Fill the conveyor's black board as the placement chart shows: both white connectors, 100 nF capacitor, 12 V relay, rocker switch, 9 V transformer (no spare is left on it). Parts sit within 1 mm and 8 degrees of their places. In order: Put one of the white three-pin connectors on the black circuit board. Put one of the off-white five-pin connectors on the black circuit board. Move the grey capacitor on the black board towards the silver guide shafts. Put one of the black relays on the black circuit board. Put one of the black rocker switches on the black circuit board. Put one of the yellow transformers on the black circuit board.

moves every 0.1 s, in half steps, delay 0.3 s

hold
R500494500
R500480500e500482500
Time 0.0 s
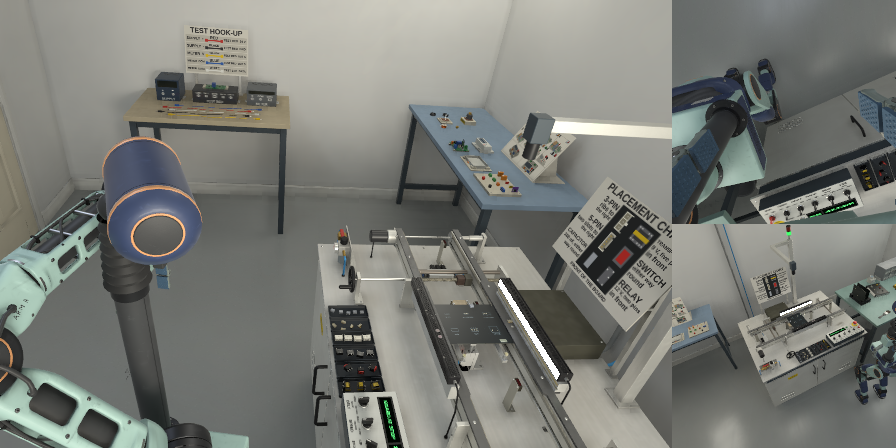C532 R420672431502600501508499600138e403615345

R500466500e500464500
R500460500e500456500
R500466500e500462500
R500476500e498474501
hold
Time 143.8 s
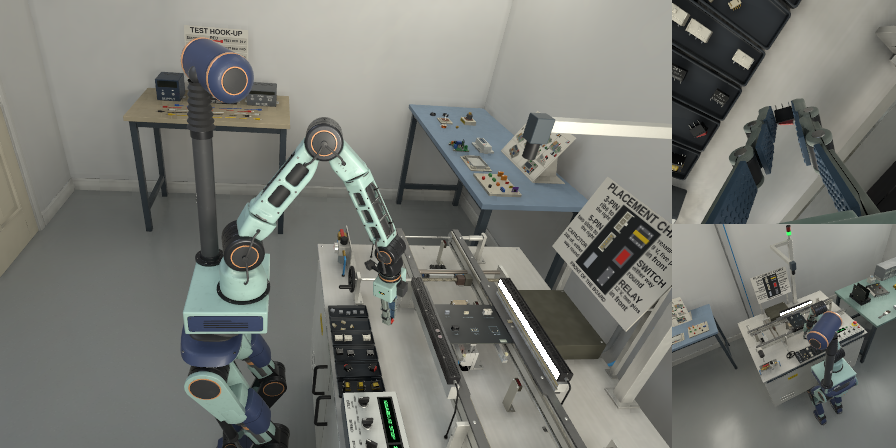C532 R566741518519598510541482590020e502601517

R458480563463438492500
R448480563460438495500e427492559
R437478562459438497500e424490543
R429478556458438502500e421494540
R422480555457436504500
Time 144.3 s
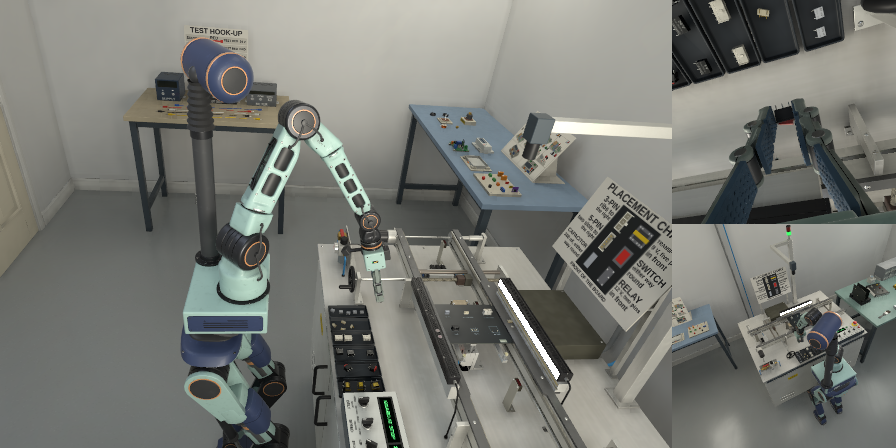C532 R555735535528596492481514597020e484597534

R422486550458438506500
R427490544461436509500
R430496541464434517500
R433500540467434520500
R443510537470434523500
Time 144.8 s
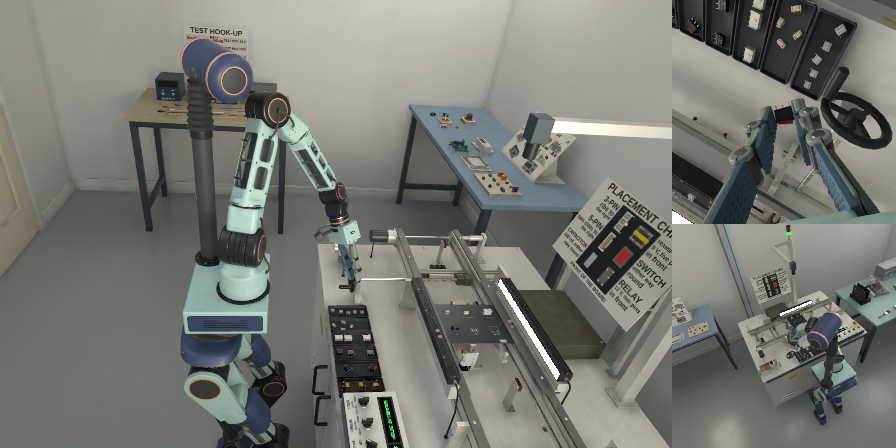C532 R535730549536590475431544558020e465596542

R450518534471432525500
R463526528472432524500
R472532524472432524500
R485538518472432524500
R495542517472432524500
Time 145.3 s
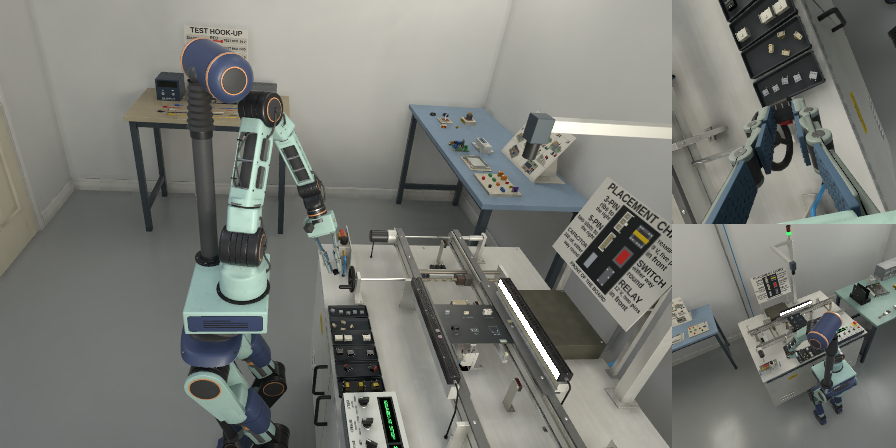C532 R521733558536589471407536497020e463597543

R505554513474434524500
R511566513476438523500
R513574513482454517500e525550561
R511574509493478509500e513554563
R508566506499492503500e506550555
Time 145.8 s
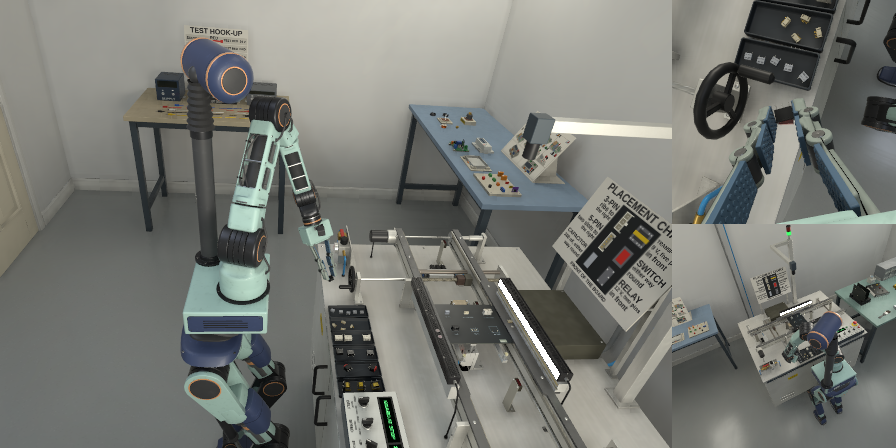C532 R520745562535589470425507434020e468603553

R506552504
R501536504
R498522501
R498512501
hold
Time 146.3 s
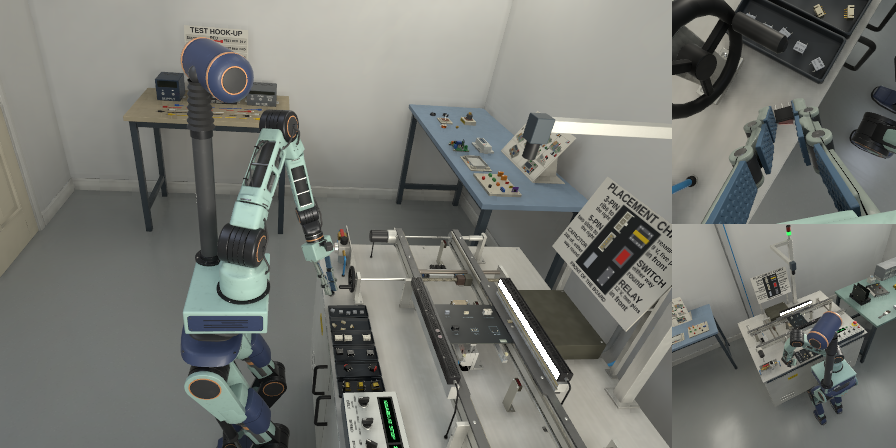C532 R522763564534589469436498423020e473618569

hold
hold
R500502500
R500506500
R500508500
R500510500
